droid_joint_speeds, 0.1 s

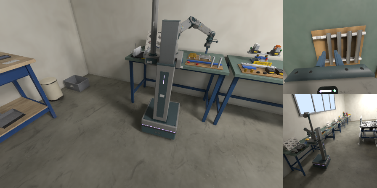R joints 19 73 -44 60 48 64 34, 586 -414 70, 0 0 -100, -100 9 0, 27. Torso joints 611. Base. Camera -1295 -133 569, 78 26 -57, 31 -95 0

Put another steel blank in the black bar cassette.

[0.04, 0.12, 0.06, -0.07, 0.01, -0.08, -0.07, 0.75, -0.001, 0.000, 0.000, 0.00]
